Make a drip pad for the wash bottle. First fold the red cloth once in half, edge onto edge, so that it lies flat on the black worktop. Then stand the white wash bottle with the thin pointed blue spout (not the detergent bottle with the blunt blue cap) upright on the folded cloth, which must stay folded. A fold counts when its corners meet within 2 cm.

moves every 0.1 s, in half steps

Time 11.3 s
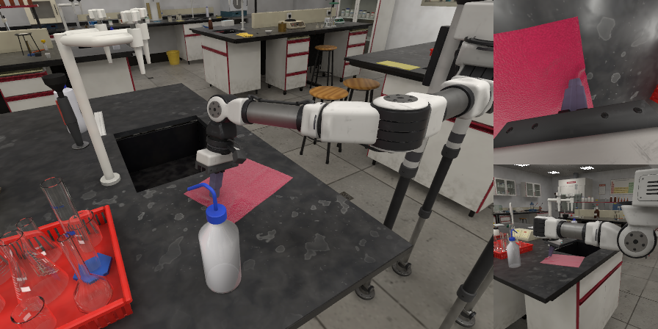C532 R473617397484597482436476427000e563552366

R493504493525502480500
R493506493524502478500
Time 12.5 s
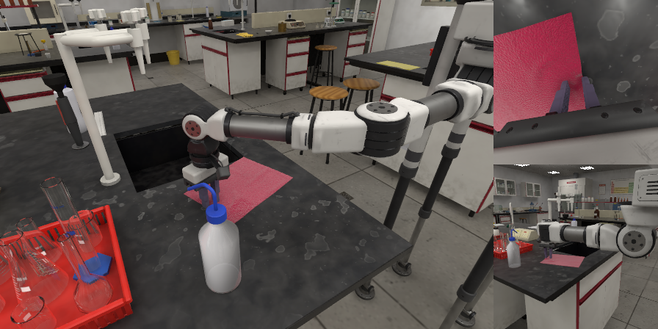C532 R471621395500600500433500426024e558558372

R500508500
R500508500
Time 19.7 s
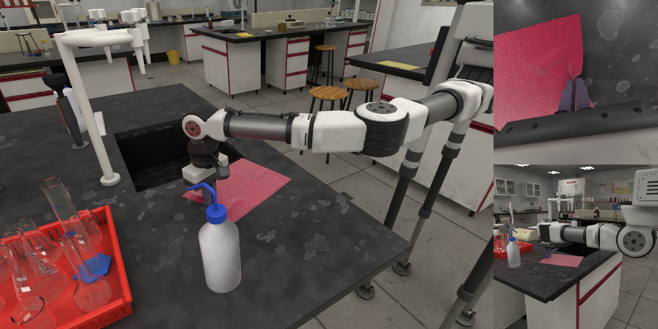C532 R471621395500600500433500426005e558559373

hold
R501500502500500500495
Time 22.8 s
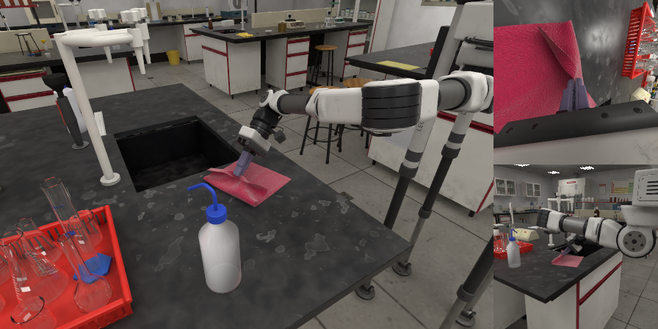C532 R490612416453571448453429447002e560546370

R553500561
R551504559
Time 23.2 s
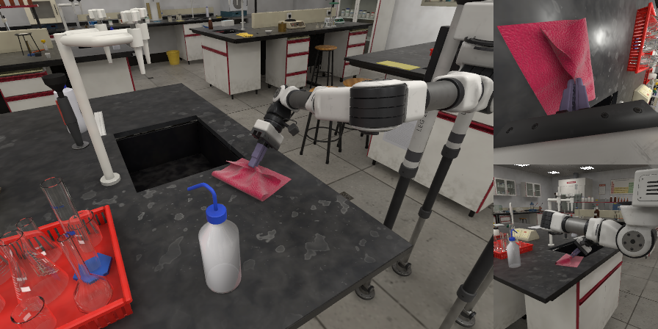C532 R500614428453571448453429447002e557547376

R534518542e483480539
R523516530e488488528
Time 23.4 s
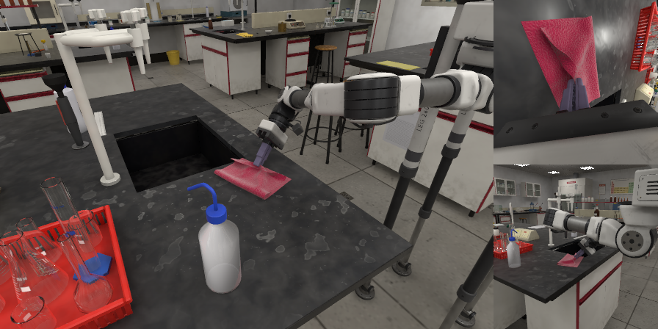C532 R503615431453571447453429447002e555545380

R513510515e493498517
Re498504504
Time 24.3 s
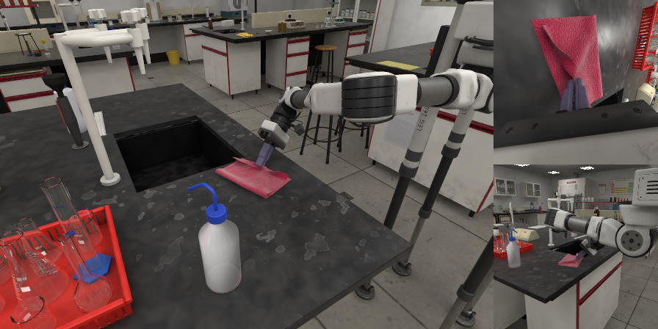C532 R505616433453571448453430447002e554545381

hold
hold
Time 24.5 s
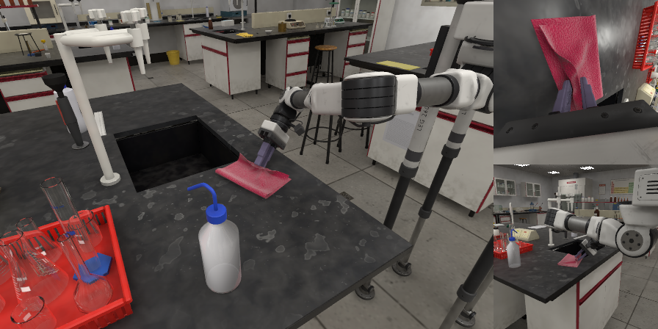C532 R505616433453571448453430447018e554545381

hold
hold
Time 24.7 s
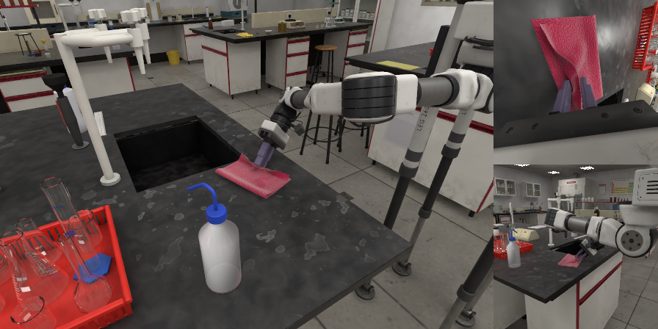C532 R505616433453571448453430447018e554545381

hold
R507488507507500495500
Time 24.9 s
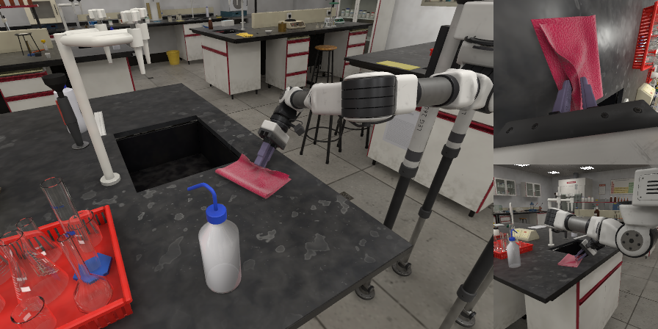C532 R505616433453571448453430447018e554545381

R515476514515500487500
R519456509529500475500
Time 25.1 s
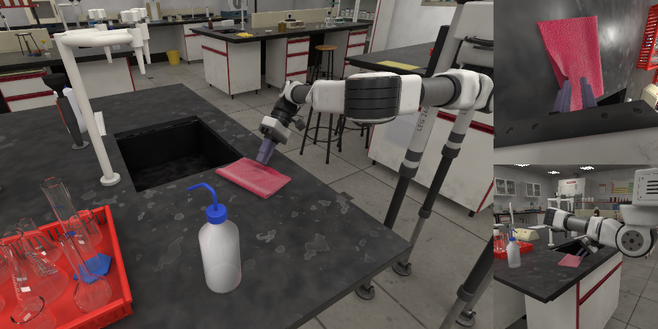C532 R506614435456575451450434444018e555545380

R517440493539500465540e537484435
R506430467546500461540
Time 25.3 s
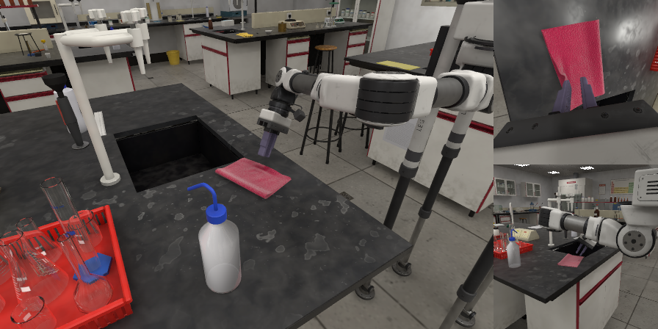C532 R509606434469589465441454434019e559543373

R496432446551500457540
R491434435552500456539
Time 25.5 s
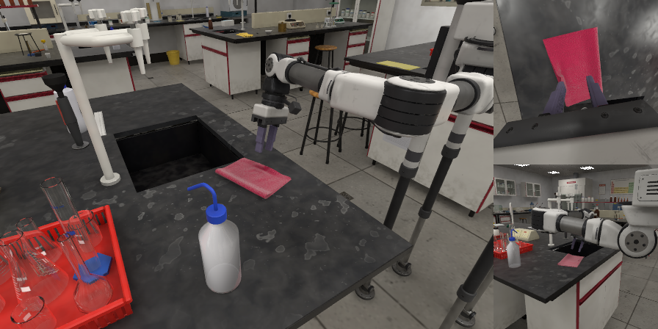C532 R508599428484597482436476427046e564544364

R488434430547502459500
R484432425530502474500e529494468
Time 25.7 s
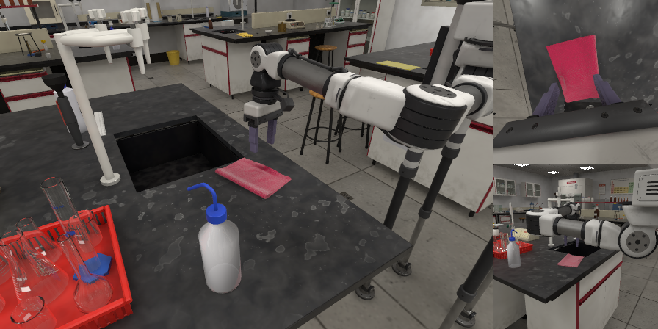C532 R506592420498600498433497426064e569546358

R480432419
R477432416
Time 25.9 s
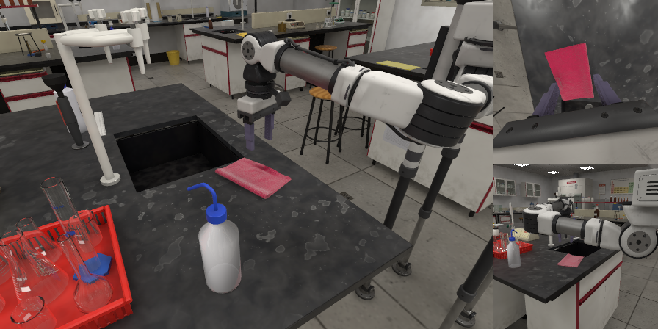C532 R504585412500600500433500426064e572544355

R476434414e527442486
R474436411e526438489
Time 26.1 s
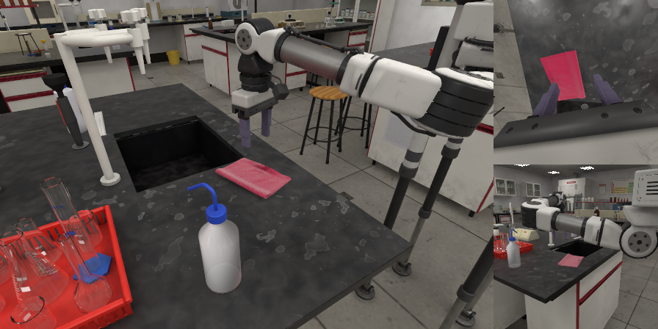C532 R501578403500600500433500426064e574539353

R474438408e520456493
R474444408e512474496
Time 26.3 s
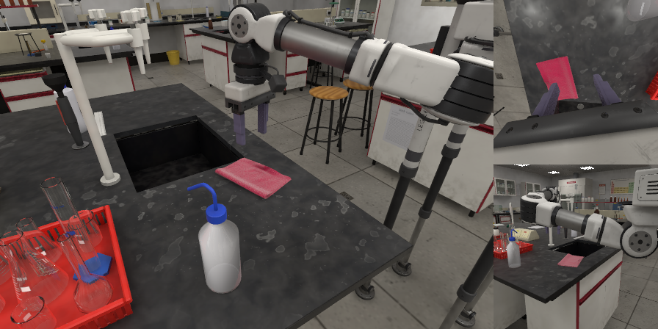C532 R499573396500600500433500426064e577534353

R473448406e510474500
R472450405
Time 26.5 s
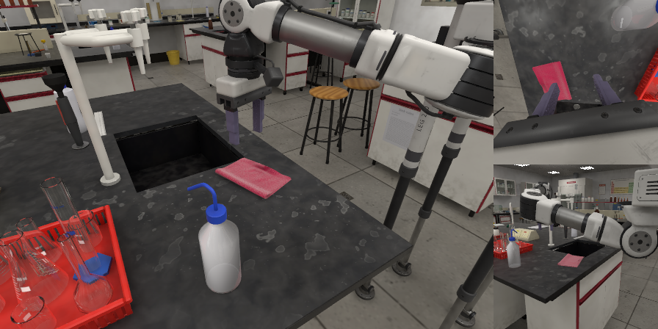C532 R495566383500600500433500426064e578531353

R473454402
R473460402
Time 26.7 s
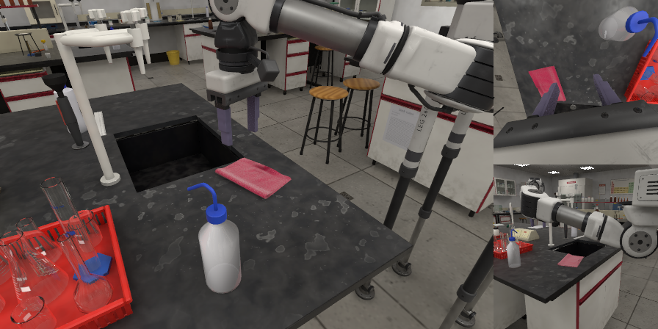C532 R492561373500600500433500426064e577529354

R472466400
R470470399
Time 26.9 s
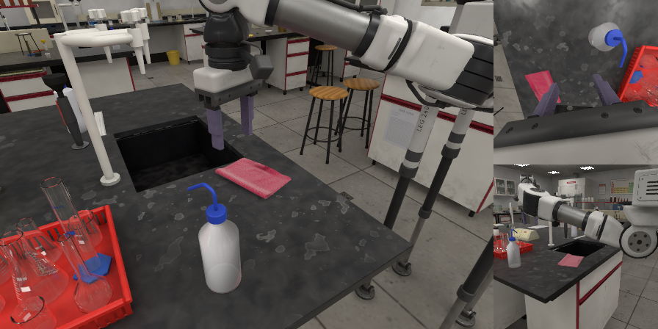C532 R489558362500600500433500426064e576528356

R469478397
R472492405
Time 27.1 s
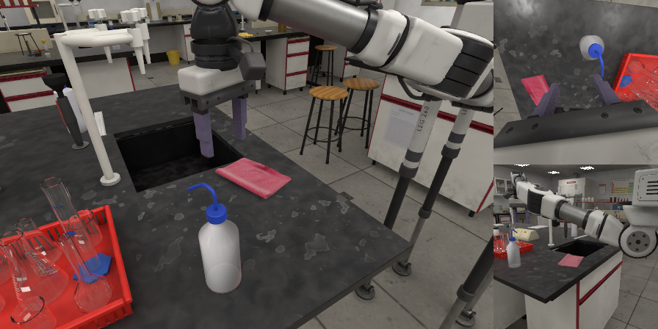C532 R486555352500600500433500425064e572527360

R476506417
R482514439498500501500
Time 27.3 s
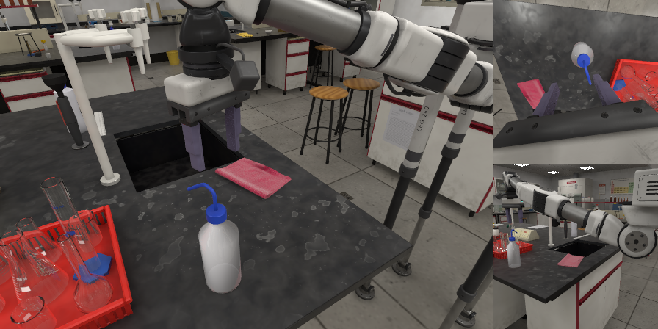C532 R484556343500600500433500425064e567526366

R487516460
R492512479
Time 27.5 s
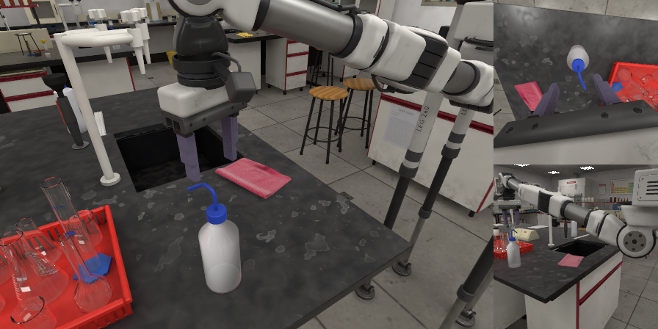C532 R483557340500600500433500426064e563527372

hold
hold
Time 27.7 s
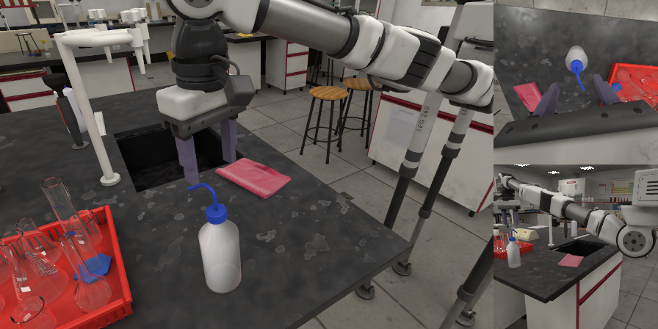C532 R483558340499600500433499426064e562527374

hold
hold
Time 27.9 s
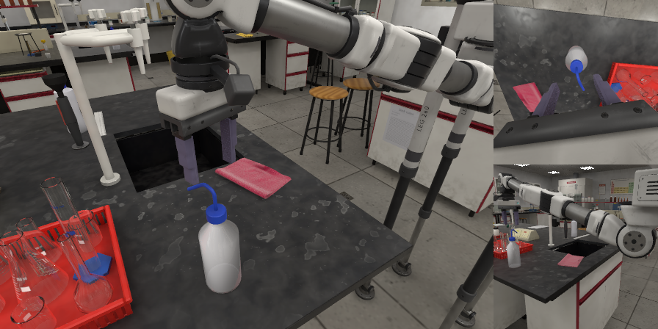C532 R483558340499600499433499426064e562527374

hold
R499514498500500500497
R499532498
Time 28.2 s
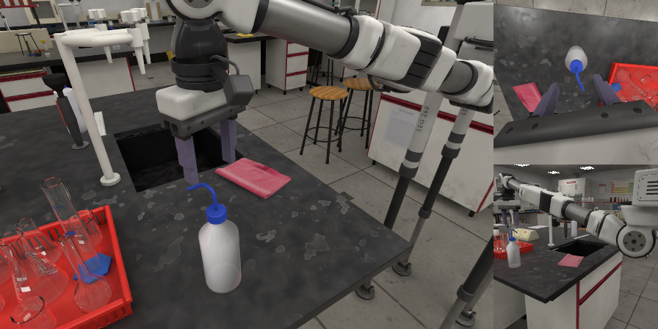C532 R483559340499600499433499426064e563527373

R500556497502500499500
R500572497502498499497e523534450
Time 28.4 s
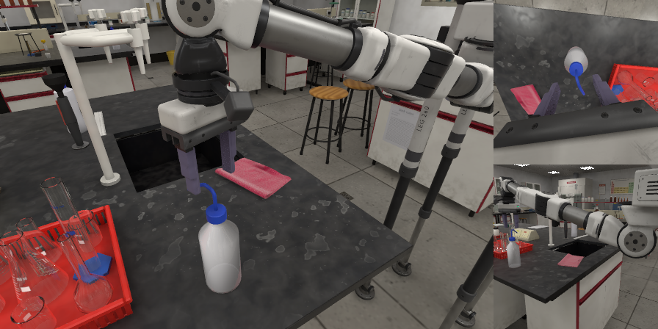C532 R483564339500600499433500426061e565530367

R500578497e522534455
R500574497500500500497
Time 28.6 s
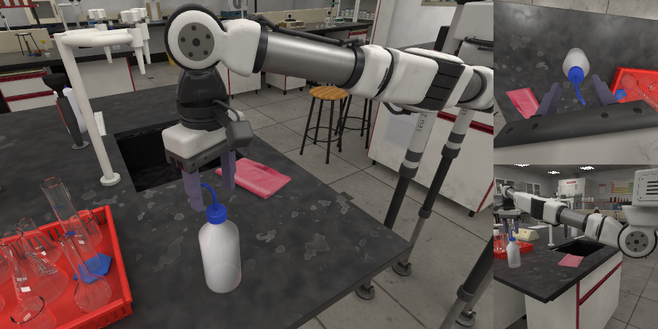C532 R483570339500600500434500425058e568534363

R499560498
R500542500500500500497
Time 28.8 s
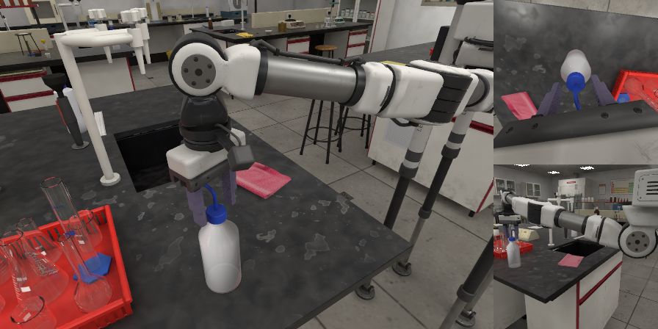C532 R483578339500600500434500425055e569538360

R500520500
hold
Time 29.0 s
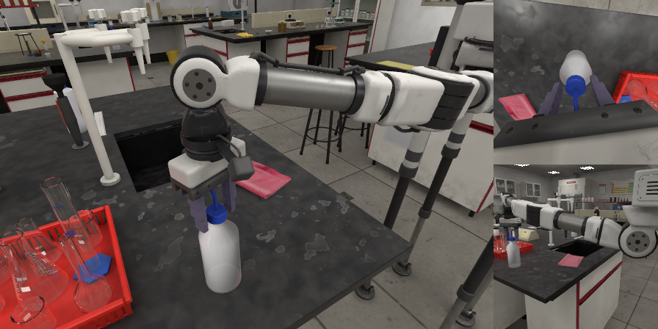C532 R483582339500600500434500425052e569539359

hold
hold
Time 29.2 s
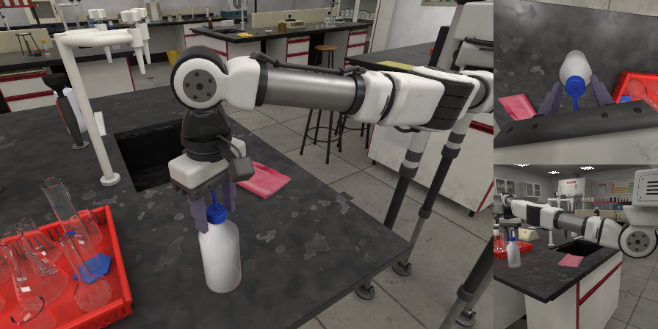C532 R483582339500600500434500425052e569539359

R500500500500500500497
hold
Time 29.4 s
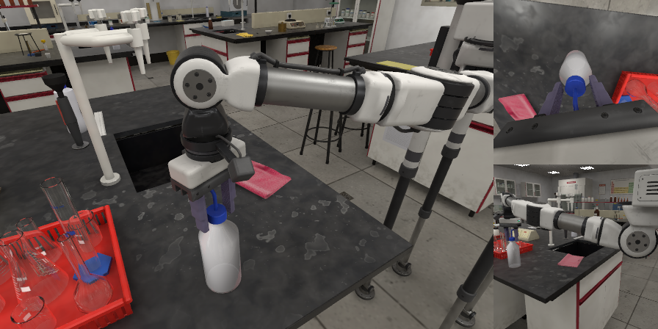C532 R483582339500600500434500425049e569539359

R500500500500500500497
hold
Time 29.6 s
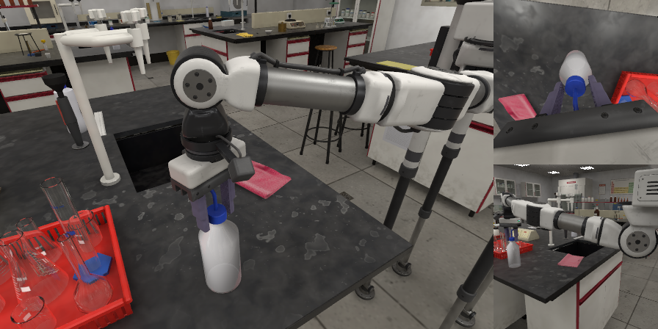C532 R483582339500600500434500425046e569539359

R500500500500500500497
hold
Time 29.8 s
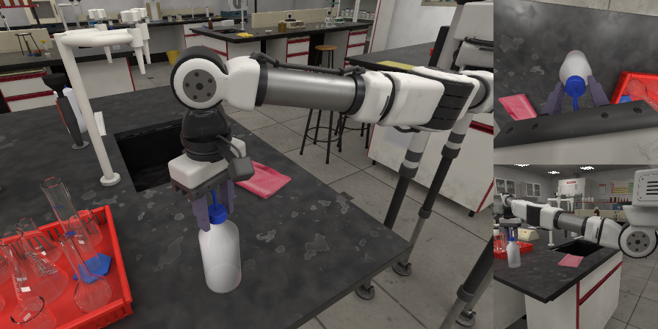C532 R483582339500600500434500425043e569539359

R500500500500500500497
hold
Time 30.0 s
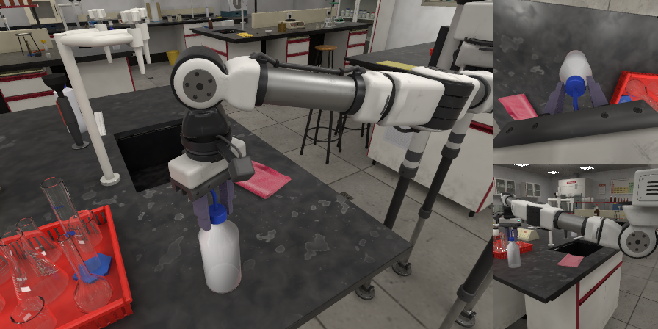C532 R483582339500600500434500425040e569539359

R500500500500500500497
hold
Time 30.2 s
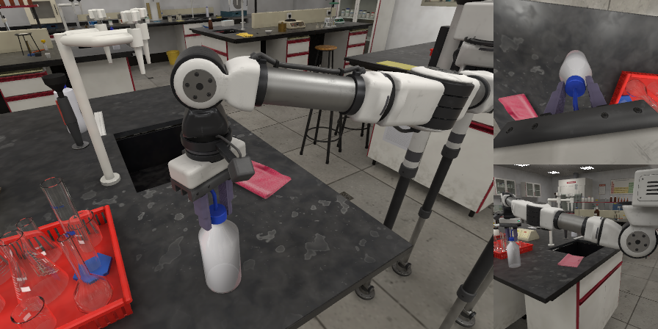C532 R483582339500600500434500425037e569539359

R500500500500500500497
hold
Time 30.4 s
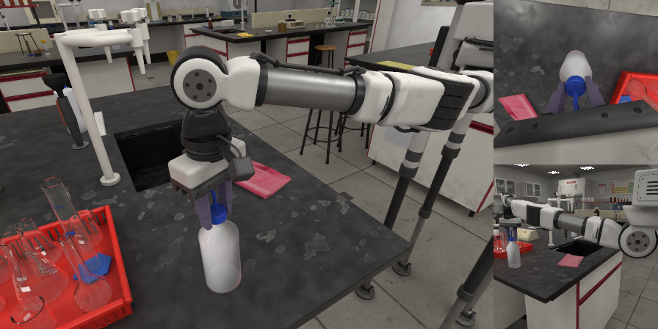C532 R483582339500600500434500425033e569539359

R500500500500500500497
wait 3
R502486506
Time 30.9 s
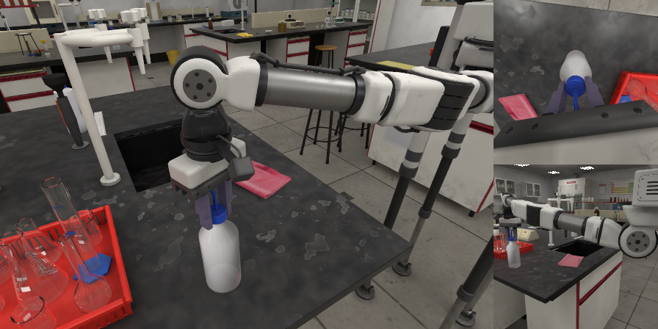C532 R483582339500600500434500425033e569539359

R503470515
R506460537
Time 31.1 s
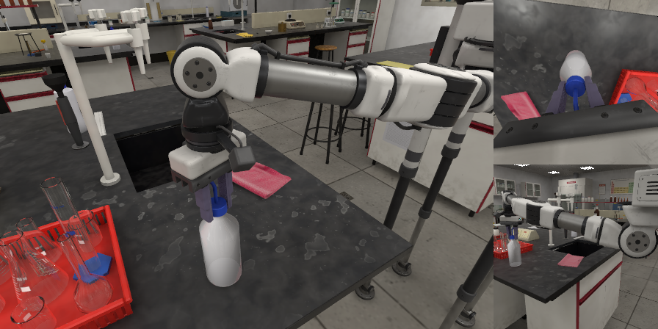C532 R483579340500600500434500425033e570538359

R510462559
R515474577
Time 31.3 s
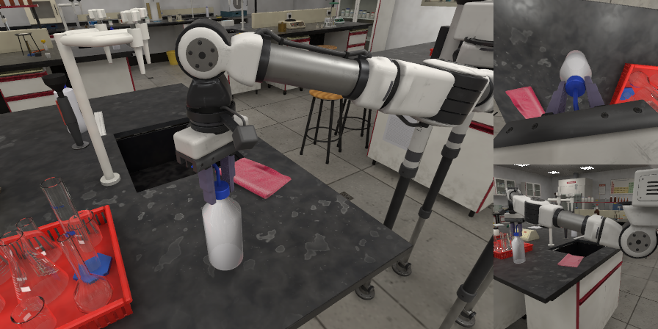C532 R484574348500600499434500425033e572536357

R516488586e522492479
R517498591e514494485
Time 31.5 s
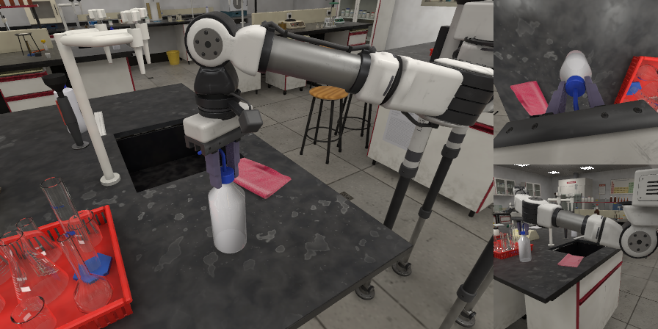C532 R486574357500600499434499425033e574535355

R518500592e510498490
R518500592e504500495
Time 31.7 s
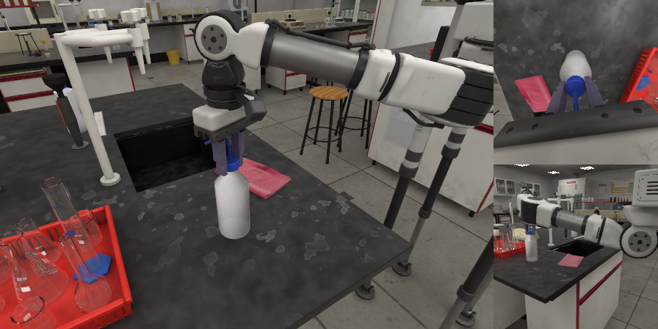C532 R488574365500600499434499425033e575535353

R517500593
R517500593
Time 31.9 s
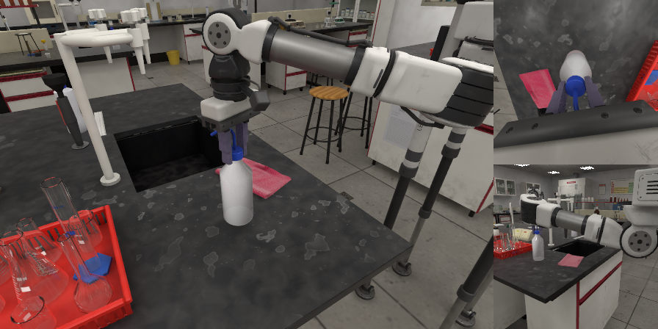C532 R490574377500600499434499425033e576535353

R517500593
R517498591502502499500e489494512
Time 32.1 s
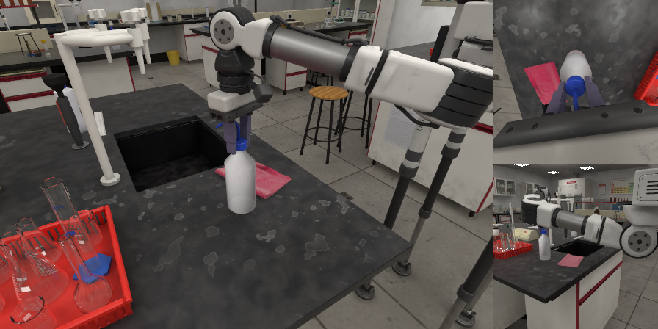C532 R492574386500600500434500425033e575535354

R517498591e489490515
R518498592
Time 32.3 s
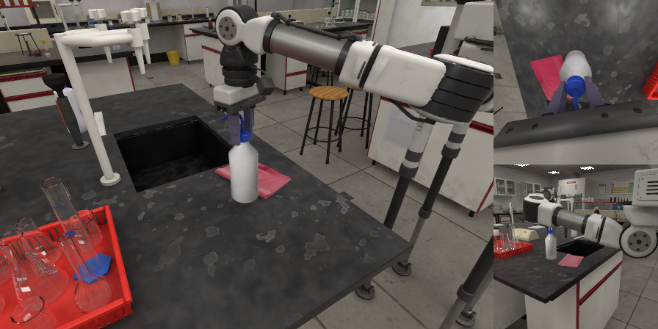C532 R494574396500600500433500426033e574534356

R517500593
R517500593
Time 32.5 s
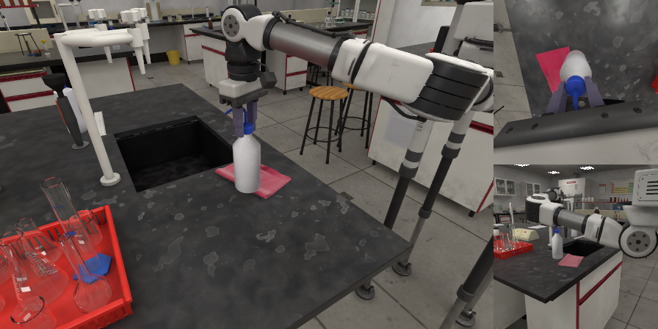C532 R496574406500600500433500426033e571534358

R517500591
R516504586e478496528
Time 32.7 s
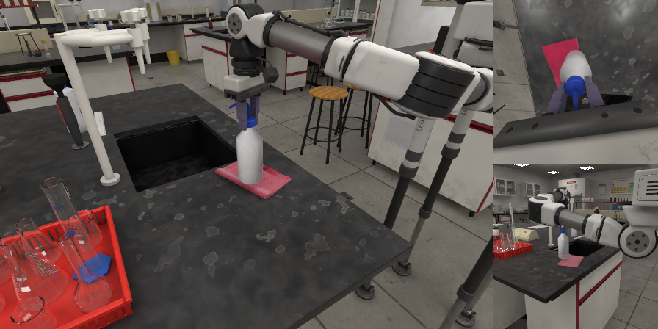C532 R498574415500600500433500426033e569534361

R515510577e481496525
R510518556
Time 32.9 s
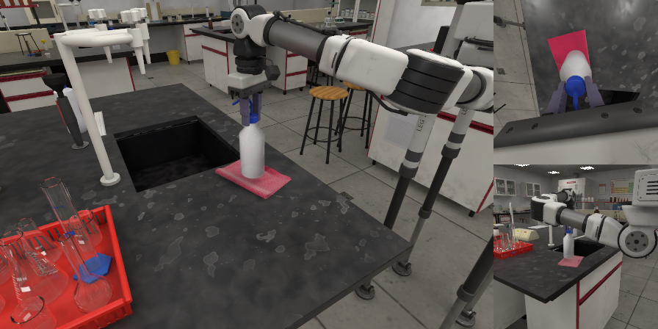C532 R499575421500600500433500426033e567534364

R506520533
R502514513
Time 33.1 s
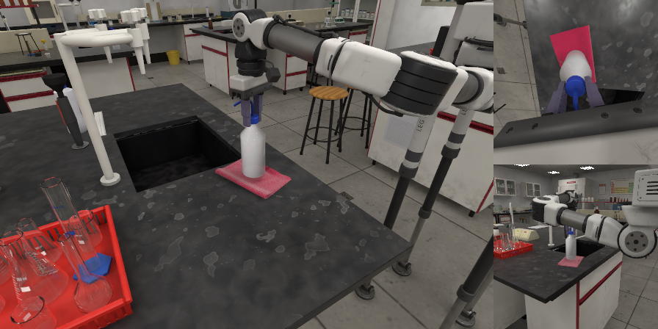C532 R500577425500600500433500426033e566535365

hold
hold
R500500500
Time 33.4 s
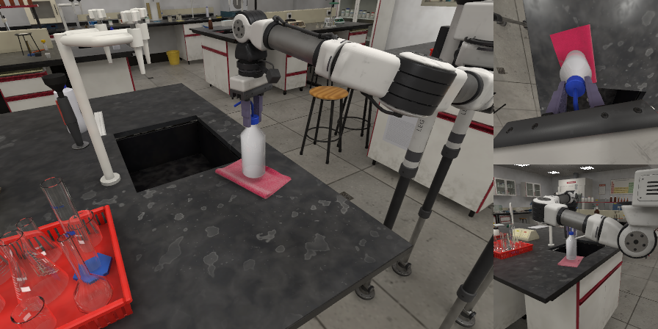C532 R500577426500600500433500426033e565535365

R500502500
R500508500
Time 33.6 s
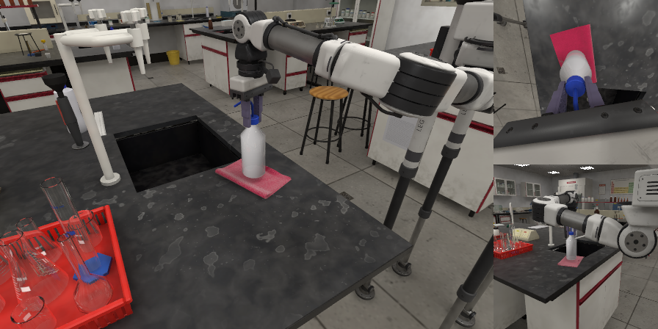C532 R500578426500600500433500426033e565535365

R500516500
R500520500
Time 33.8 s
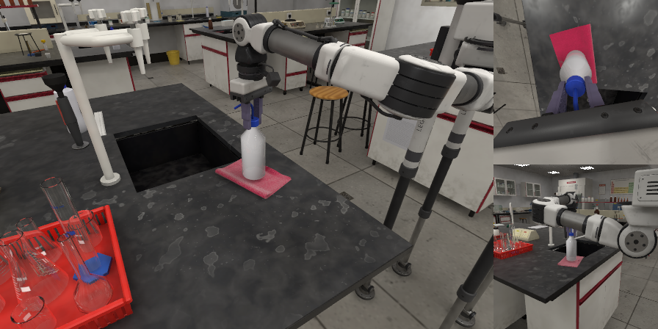C532 R500580426500600500433500426033e565536365

R500516500500498500500
R500508500
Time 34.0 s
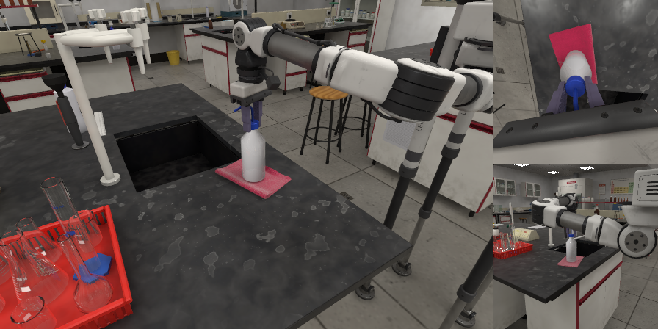C532 R500581426500600500433500425033e565537364

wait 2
R500500500500500500527
hold
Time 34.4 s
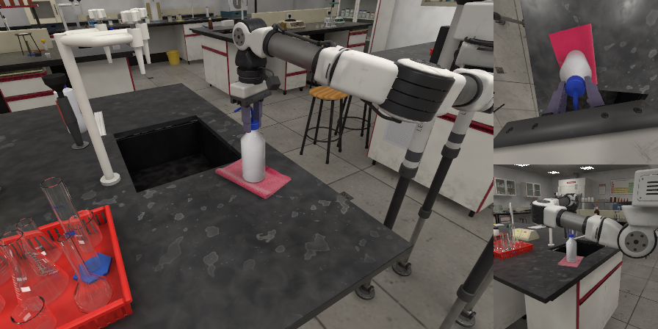C532 R500581426500600500434500425033e565537364

hold
hold
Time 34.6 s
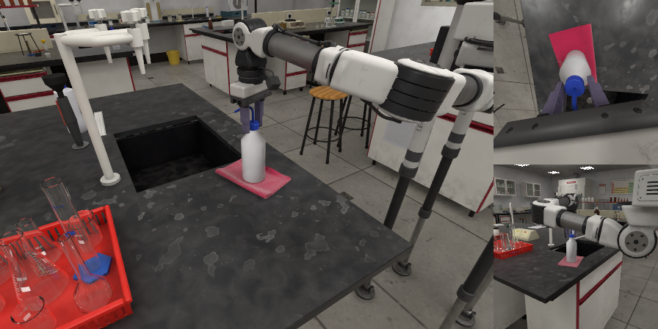C532 R500581426500600500434500425049e565537364

hold
hold
